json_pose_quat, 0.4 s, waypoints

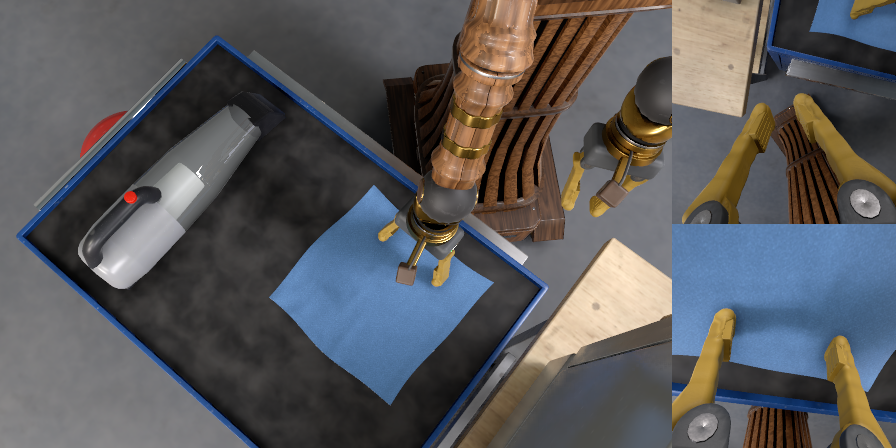R 498 -326 16, 10 -11 -99, -73 -68 0, 90. L 480 -109 156, 26 -17 -95, -31 -95 8, 22. Camera 740 -462 1015, -29 2 -96, 9 100 0
{"right": {"position": [0.498, -0.326, 0.016], "rotation": [0.030, 0.914, -0.398, 0.068], "gripper": 0.090}, "left": {"position": [0.480, -0.109, 0.156], "rotation": [0.064, 0.976, -0.151, 0.141], "gripper": 0.022}}

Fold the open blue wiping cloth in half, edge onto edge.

{"right": {"position": [0.470, -0.332, 0.043], "rotation": [0.029, 0.920, -0.385, 0.071], "gripper": 0.047}, "left": {"position": [0.516, -0.179, 0.118], "rotation": [0.118, 0.924, -0.262, 0.252]}}
